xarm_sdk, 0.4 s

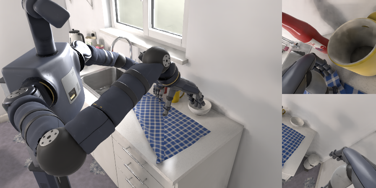R 551 -142 1371, 0 0 -100, 82 57 0, 96, tips 15 -12 123, 21 106 124, 4 106 125, -13 107 122, -28 104 102. L 464 615 927, -13 -1 -99, 5 -100 0, 32, tips 15 -15 125, 21 -61 126, 4 -63 125, -12 -64 122, -28 -83 109. Camera 498 -744 1789, -11 85 -52, 99 11 -3
right.set_servo_cartesian([550.9, -141.9, 1371.3, 179.9, 0.0, 125.0])
right.set_gripper_position(850)
right.move_thumb(15.0, -11.9, 123.1)
right.move_index(21.1, 105.6, 124.2)
right.move_middle(4.0, 106.2, 125.3)
right.move_ring(-12.5, 106.7, 121.6)
right.move_little(-28.2, 104.4, 102.2)
left.set_servo_cartesian([463.9, 615.4, 926.6, 179.9, 7.7, 3.0])
left.set_gripper_position(287)
left.move_thumb(14.8, -14.8, 124.7)
left.move_index(21.4, -61.2, 126.1)
left.move_middle(4.0, -63.2, 125.4)
left.move_ring(-12.1, -64.1, 121.9)
left.move_little(-27.8, -82.6, 109.1)

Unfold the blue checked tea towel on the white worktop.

right.set_servo_cartesian([551.4, -141.7, 1371.2, 180.0, 0.0, 125.0])
left.set_servo_cartesian([463.9, 614.9, 924.8, 179.7, 7.9, 2.9])
left.set_gripper_position(199)
left.move_thumb(14.9, -21.5, 124.6)
left.move_index(21.1, -54.3, 124.9)
left.move_middle(4.0, -62.1, 125.4)
left.move_ring(-12.0, -64.0, 121.9)
left.move_little(-27.8, -82.8, 109.0)
